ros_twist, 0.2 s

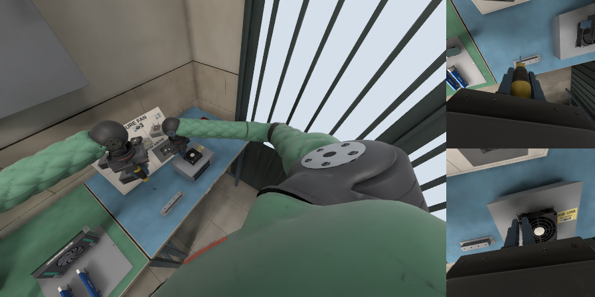R 655 -184 115, 1 -3 -100, 28 -96 3, 8. L 557 18 260, 0 -1 -100, -22 -97 1, 29. Base. Head -38 50. Camera 125 -49 772, 50 -40 -77, -62 -79 0

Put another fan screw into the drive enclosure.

right_twist: {linear: {x: 0.000, y: 0.000, z: 0.000}, angular: {x: 0.01, y: 0.01, z: 0.00}}
right_gripper: {position: 0.022}
left_twist: {linear: {x: 0.000, y: 0.000, z: 0.000}, angular: {x: 0.00, y: 0.00, z: 0.00}}
left_gripper: {position: 0.000}
cmd_vel: {linear: {x: 0.000, y: 0.000}, angular: {z: 0.00}}
head: {pan: 0.00, tilt: 0.00}
